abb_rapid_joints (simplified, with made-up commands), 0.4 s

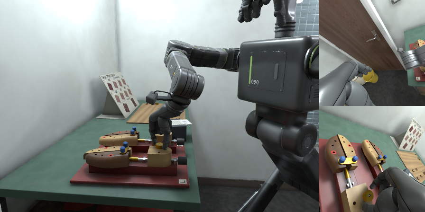R joints 97 -4 -110 70 83 -105 148, 494 -6 101, -1 0 -100, 24 -97 -1, 21, tips 16 21 125, 15 71 126, 7 43 68, -10 41 60, -22 41 54. L joints 135 55 -80 117 98 -105 67, 358 225 445, 0 0 -100, -100 -10 0, 96, tips 15 12 123, 21 -106 124, 4 -106 125, -13 -107 122, -28 -104 102. Torso joints 298. Base. Camera 736 569 361, -38 -90 -22, -92 39 0
T_ROB_R: MoveAbsJ [97.3,-4.1,-109.6,70.1,83.3,-104.7,148.0], v10, fine, tool0;
T_ROB_R: g_MoveTo 21.5;
T_ROB_R: Set_thumb [15.6,20.7,124.5];
T_ROB_R: Set_index [15.1,71.3,125.9];
T_ROB_R: Set_middle [6.8,43.1,67.7];
T_ROB_R: Set_ring [-9.6,40.8,59.6];
T_ROB_R: Set_little [-22.1,41.1,54.0];
T_ROB_L: MoveAbsJ [134.6,55.2,-79.8,116.7,98.1,-104.7,67.0], v10, fine, tool0;
T_ROB_L: g_MoveTo 96.0;
T_ROB_L: Set_thumb [15.1,12.0,123.1];
T_ROB_L: Set_index [21.1,-105.7,124.2];
T_ROB_L: Set_middle [4.0,-106.2,125.3];
T_ROB_L: Set_ring [-12.5,-106.9,121.5];
T_ROB_L: Set_little [-28.1,-104.4,102.2];
Set_torso [298.5];
Set_base [0.0,0.0,0.0];

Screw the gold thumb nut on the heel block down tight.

T_ROB_R: MoveAbsJ [99.3,10.2,-109.5,96.3,60.5,-84.9,115.0], v300, fine, tool0;
T_ROB_R: g_MoveTo 20.7;
T_ROB_R: Set_thumb [14.6,21.7,124.5];
T_ROB_R: Set_index [15.1,71.1,125.9];
T_ROB_R: Set_middle [5.8,43.1,73.7];
T_ROB_R: Set_ring [-9.6,40.3,64.1];
T_ROB_R: Set_little [-20.9,39.0,59.3];
T_ROB_L: MoveAbsJ [134.3,55.5,-79.9,116.7,98.0,-104.5,66.7], v10, fine, tool0;
Set_base [-0.1,-0.1,-0.1];
